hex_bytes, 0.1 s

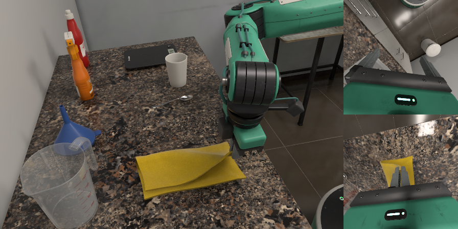R 106 464 457, -4 98 21, 19 21 -96, 4. L 399 261 223, 0 100 0, 82 0 -58, 110. Camera 532, -5 61 79, 100 8 0

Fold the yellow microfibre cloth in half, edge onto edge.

83982F89081D7EF7F3F05800800800800800800000
